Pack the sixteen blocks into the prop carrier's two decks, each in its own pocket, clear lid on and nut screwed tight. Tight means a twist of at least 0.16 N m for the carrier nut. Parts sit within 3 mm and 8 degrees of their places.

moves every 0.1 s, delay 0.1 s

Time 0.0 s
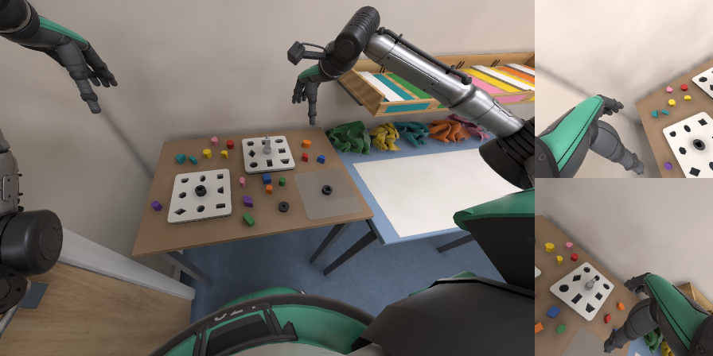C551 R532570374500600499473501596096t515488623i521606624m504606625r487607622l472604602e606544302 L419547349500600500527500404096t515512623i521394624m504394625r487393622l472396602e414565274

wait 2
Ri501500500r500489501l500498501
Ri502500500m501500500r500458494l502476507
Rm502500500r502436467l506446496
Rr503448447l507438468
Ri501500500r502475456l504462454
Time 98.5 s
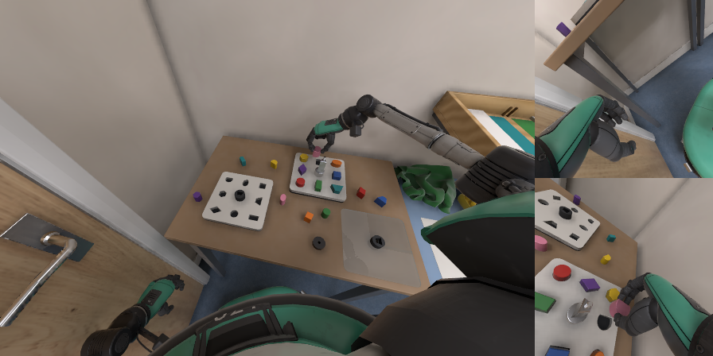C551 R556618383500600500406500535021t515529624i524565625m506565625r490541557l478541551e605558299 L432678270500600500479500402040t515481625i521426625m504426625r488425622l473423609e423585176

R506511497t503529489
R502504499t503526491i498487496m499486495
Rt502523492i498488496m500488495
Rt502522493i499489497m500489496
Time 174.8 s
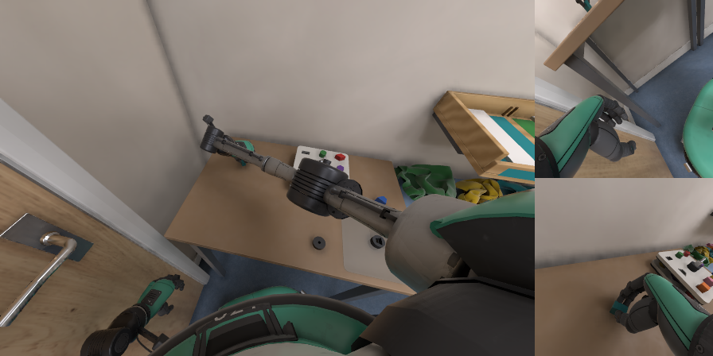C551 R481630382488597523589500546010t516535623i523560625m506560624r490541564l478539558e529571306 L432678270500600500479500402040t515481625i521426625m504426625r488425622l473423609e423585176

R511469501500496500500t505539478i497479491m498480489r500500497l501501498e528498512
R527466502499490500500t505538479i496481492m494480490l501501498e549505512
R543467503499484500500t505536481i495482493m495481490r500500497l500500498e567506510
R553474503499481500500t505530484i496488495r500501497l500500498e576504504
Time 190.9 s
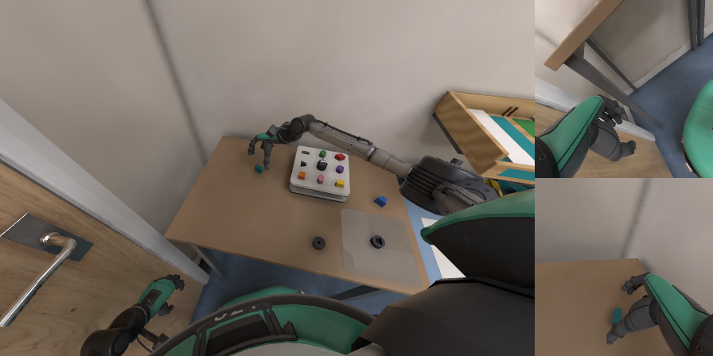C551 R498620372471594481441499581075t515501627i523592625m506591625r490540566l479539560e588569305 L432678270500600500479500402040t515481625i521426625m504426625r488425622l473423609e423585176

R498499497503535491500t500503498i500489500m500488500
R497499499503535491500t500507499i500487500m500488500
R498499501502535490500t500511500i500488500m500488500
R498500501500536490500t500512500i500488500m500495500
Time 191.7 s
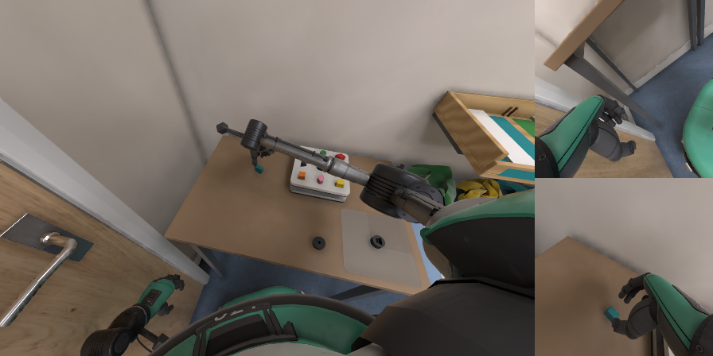C551 R497620373493600503540500592034t515521624i523572625m506570625r490540566l479539560e570576307 L432678270500600500479500402040t515481625i521426625m504426625r488425622l473423609e423585176

R499508500497519495500t500503500i500498500m500501500r499500500l501500500
R500508499498510497500t501513497i500495499m500496498r500500499l500500499
Rt499496501i501504501m500505501r500500501l500500501
R501500500499501499500m500503501
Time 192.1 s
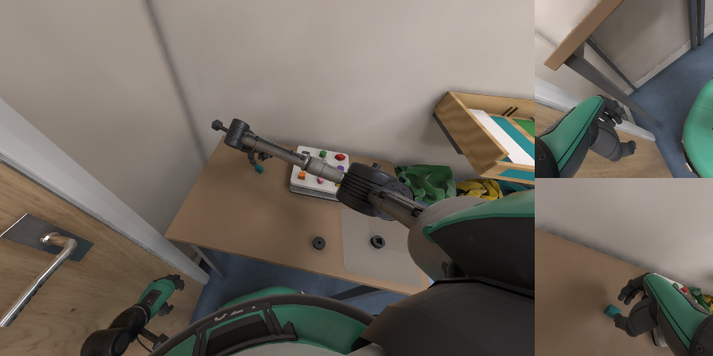C551 R497623373500600501560500580020t516531623i523566624m506566624r490540565l479539559e557577309 L432678270500600500479500402040t515481625i521426625m504426625r488425622l473423609e423585175

hold
Rt500497501
hold
hold
R501505500e502498501
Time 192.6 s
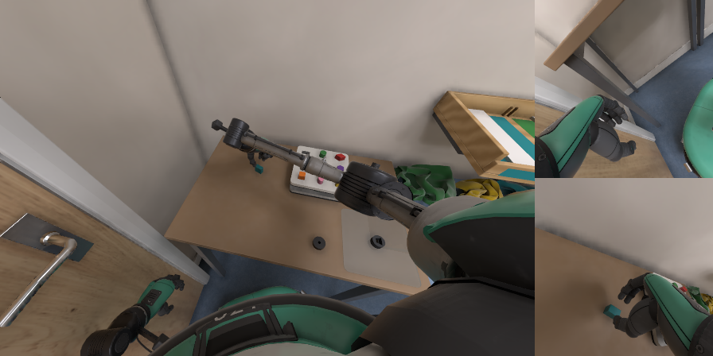C551 R497623373500600500561500579029t515525624i524569625m506569625r490540566l478539559e556576309 L432678270500600500479500402040t515481625i521426625m504426625r488425622l473423609e423585176

R501510500
R501514500
R501516500
R501513500
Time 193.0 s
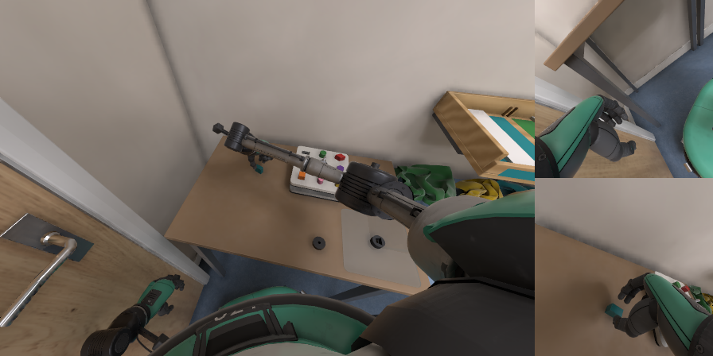C551 R498627373500600500561500579029t515525625i524569625m506569625r490540566l478539559e556577309 L432678270500600500479500402040t515481625i521426625m504426625r488425622l473423609e423585176

R500508500
R500505500
hold
hold
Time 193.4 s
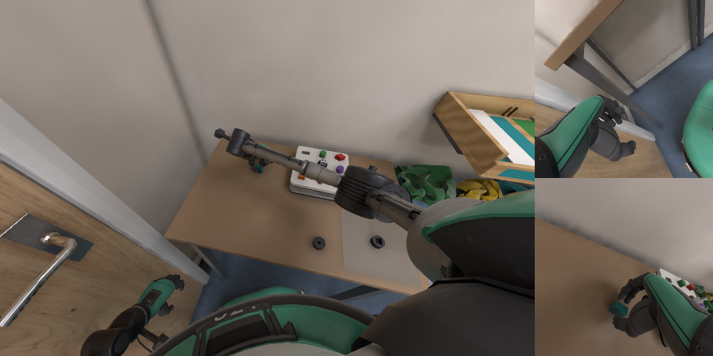C551 R498631373500600500561500579029t515525625i524569625m506569625r490540566l478539559e556578308 L432678270500600500479500402040t515481625i521426625m504426625r488425622l473423609e423585176

hold
Rt500506500i500495500m500494500
R500500500500501500500i500489500m500489500
R500500500500500500500t500506500i500490500m500493500
Rt500505500i500495500m500495500
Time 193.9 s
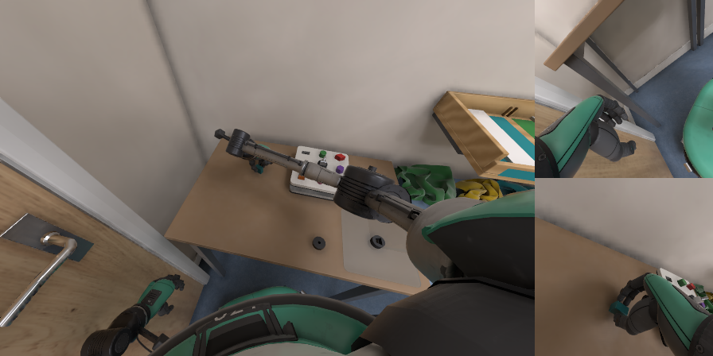C551 R498631373500600500561500579017t515529625i524562625m506562626r490540566l478539559e555578308 L432678270500600500479500402040t515481625i521426625m504426625r488425622l473423609e423585176

Rt500505500i500498500m500498500
Rt501515495i498493498m500492497r500500499l501500499
R501498500t503530486i497484493m499485492r500500497l501500497
R501495500t504532484i497482492m499483491
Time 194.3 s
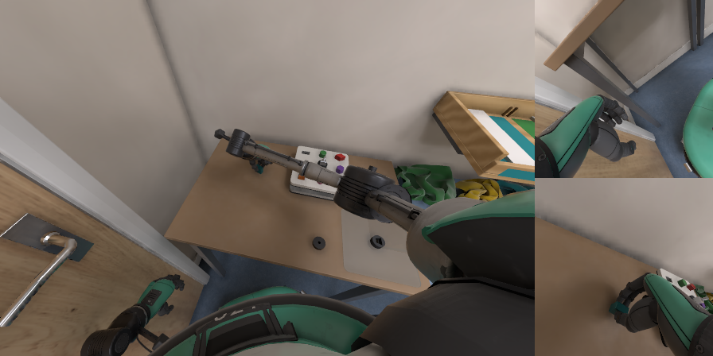C551 R498631373500600500561500579011t515533624i523559626m506560626r490540565l479539559e556578308 L432678270500600500479500402040t515481625i521426625m504426625r488425622l473423609e423585176

R503483501500499500500t503526489i498485494m499487493r500500497
R508470502500498500500t503527488i497484494m499485493r500500497l501501497
R521463506500495500500t503527489i496485494
R536463510500491500500t503525490i497486495m499487494r500500497
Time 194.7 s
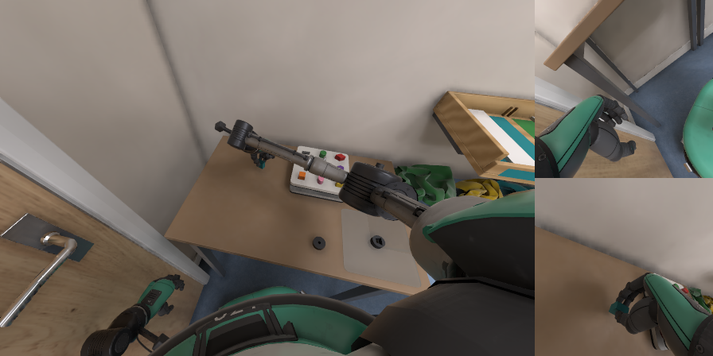C551 R501622373500600500559500581010t515534624i524558625m506559625r490540561l479539555e559576309 L432678270500600500479500402040t515481625i521426625m504426625r488425622l473423609e423585176

R546469514500489500500t503522492i498487495m499488495r500501497l500500498e549485501
R551477515500488500500t502520493i498489496m499490496l500500498e551484497
R553484515499488500500t502518494i498490496m500491496r500501498l500500498e550485491
R553490515499487500500t502516495i498492497m500492496r500501498l500501498
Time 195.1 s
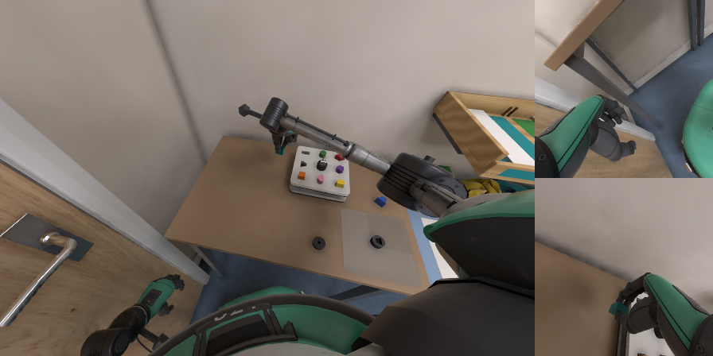C551 R520610379500600500544500590010t515533624i523558625m506559625r490541558l479540553e578571309 L432678270500600500479500402040t515481625i521426625m504426625r488425622l473423609e423585176

R552496515500487500500t502514496m500493497
R547502513500489500500r499501499
R532509509500493500500r499501499l500501499
R517515505500496500500t502516495
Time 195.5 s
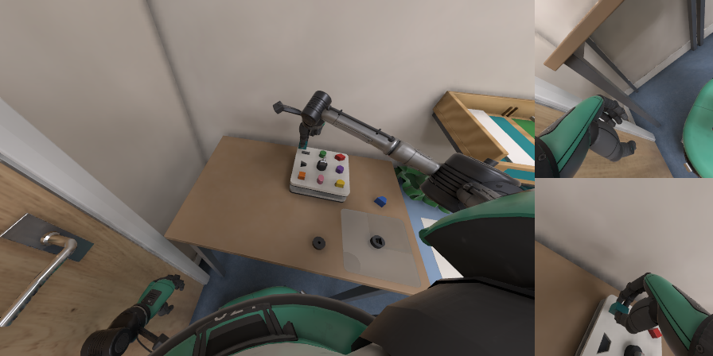C551 R541610385500600499528500596011t515532624i523558625m506558625r490542557l479541551e595565303 L432678270500600500479500402040t515481625i521426625m504426625r488425622l473423609e423585176

R506511502
R502504501
hold
hold
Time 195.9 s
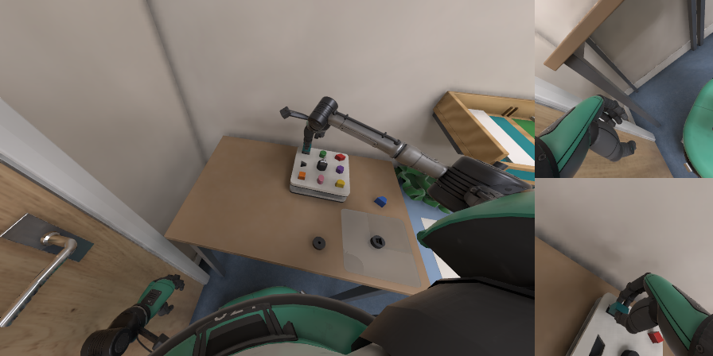C551 R544614386500600499526500597011t515532624i523558625m506559625r490542556l478542551e598565300 L432678270500600500479500402040t515481625i521426625m504426625r488425622l473423609e423585176

hold
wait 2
R500500501501500501500
R501501501
R502503501
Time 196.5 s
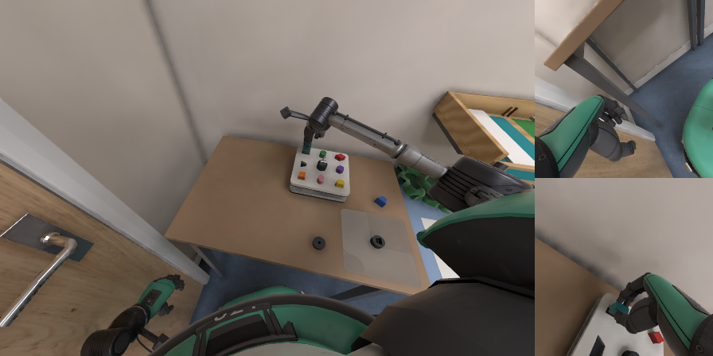C551 R544614386499600500526500597011t515532624i523558625m506559625r490542556l478542551e598565300 L432678270500600500479500402040t515481625i521426625m504426625r488425622l473423609e423585176

R501505501500500501500
R500507501
R500507500
R500507500
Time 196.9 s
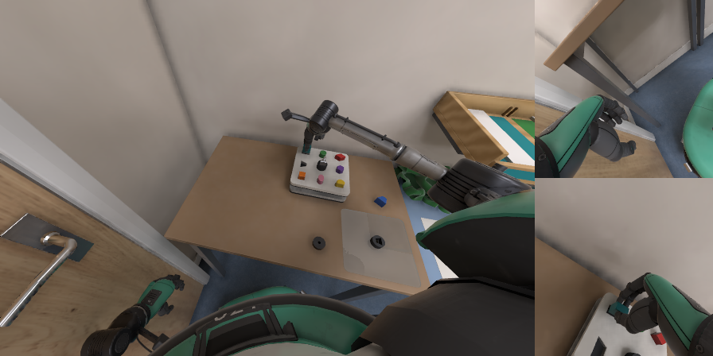C551 R545616387498600500526500597011t515532624i523558625m506559625r490542556l478542551e598566300 L432678270500600500479500402040t515481625i521426625m504426625r488425622l473423609e423585176

R500507500
R500507500
R500506500
R500504500
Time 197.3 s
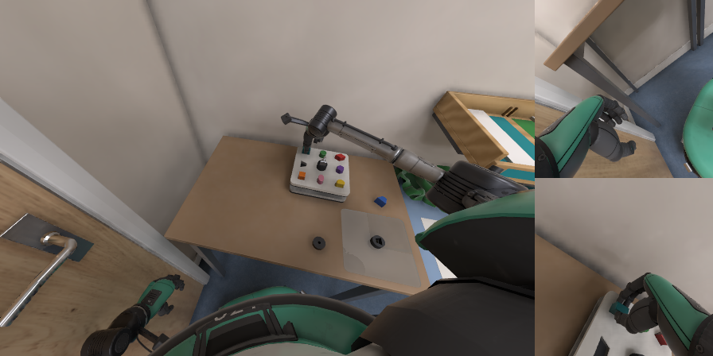C551 R545619387498600500526500597011t515532624i523558625m506559625r490542556l478542551e598567300 L432678270500600500479500402040t515481625i521426625m504426625r488425622l473423609e423585176

hold
hold
hold
R500500500500501500500t500508498i500496499m500496499
Rt500501500i500499500m500499500
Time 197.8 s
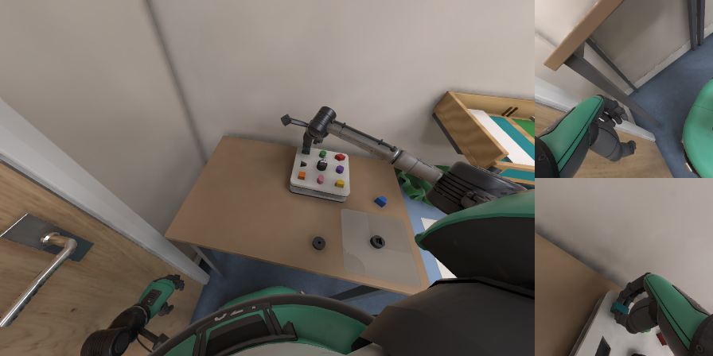C551 R545620387498600500526500597011t515532624i523558625m506559625r490542556l478542551e598567299 L432678270500600500479500402040t515481625i521426625m504426625r488425622l473423609e423585176

Rt500499500i500501500m500501500
R500499500500499500500t500499500i499502500m500502500
Rt500498500i500503500m500503500
Rt500498500i500503500m500503500
